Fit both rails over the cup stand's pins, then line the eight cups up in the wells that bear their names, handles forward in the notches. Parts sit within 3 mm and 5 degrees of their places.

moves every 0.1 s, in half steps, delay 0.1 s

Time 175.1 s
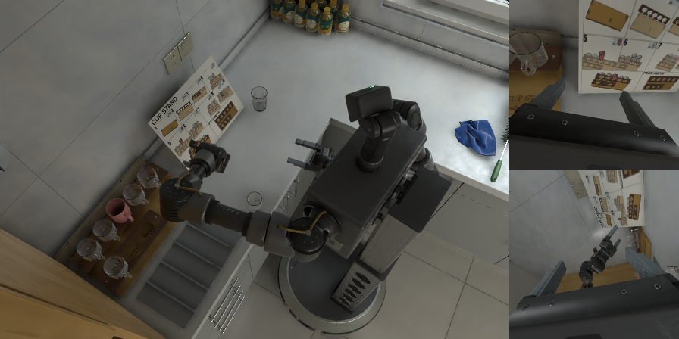C560 R524816450405480526477597491110e652837438 L430827456448566554572500569100e437750369

L512498516502508501500
hold
hold
hold
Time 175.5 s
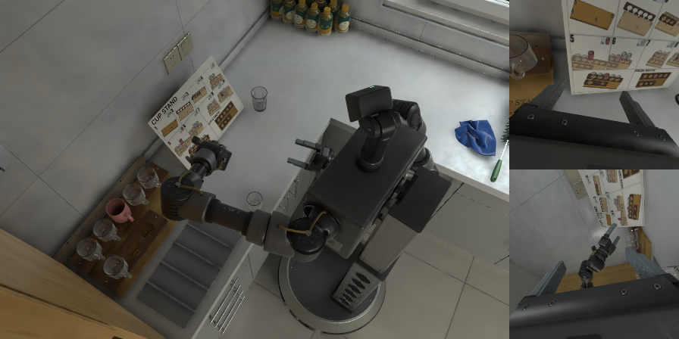C560 R524816450405480526477597491110e652837439 L432827459450565557575500566100e437750370

B500500497
B500500487
B500500473
L501500502 B500500460
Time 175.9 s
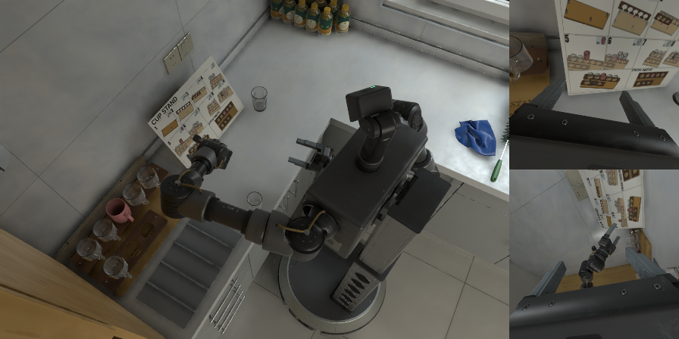C560 R526816451406480528477597492110e653837437 L434827463452565559577499564100e437750372

R503500503 L503500505 B500500448
B500500438
B500500432
B500500428
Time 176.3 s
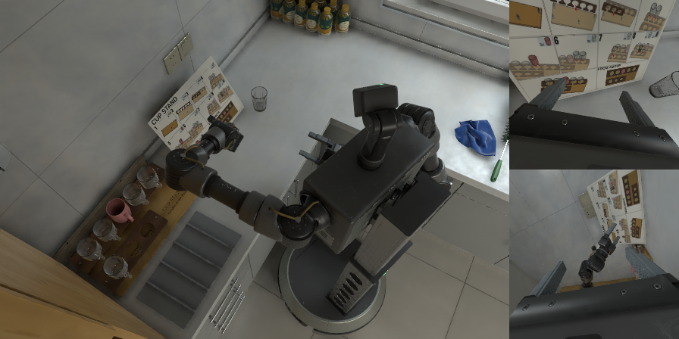C560 R541816461413480546476597496110e664837422 L453827490464565567588500548100e439750401

B500500426
L502500501 B500500427
B500500432
B500500439
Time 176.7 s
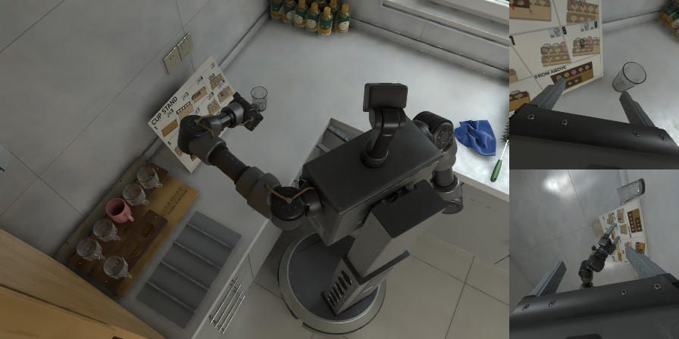C560 R560816467425480563476597502110e671837403 L480827515479565573596500528100e447750432

B500500448
B500500461
L496498499 B500500473
B500500486
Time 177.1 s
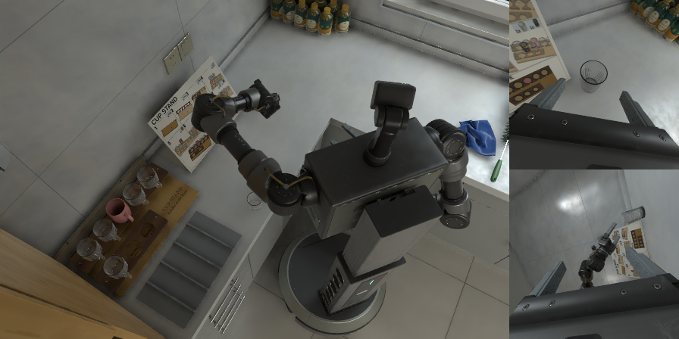C560 R571816469434480572476597505110e673837391 L498827527488565575599500516100e455750449

R496500499 L495500496
L497500497
hold
hold
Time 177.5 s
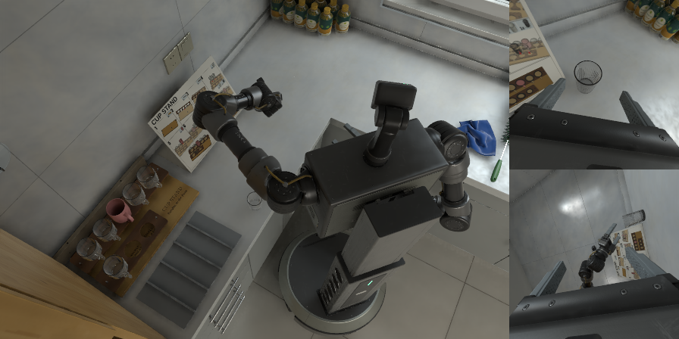C560 R571816469435480573476597505110e673837390 L498827527489565575599500515100e455750449

R502500501
hold
hold
L493510508
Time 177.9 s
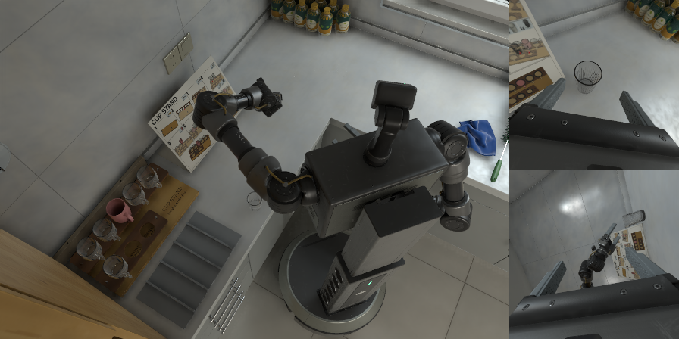C560 R572816469435480573476597505110e673837391 L498827527489565575599500515100e455750449

L488520519500498500500
L479536533
L478544544500496500500
L479550550
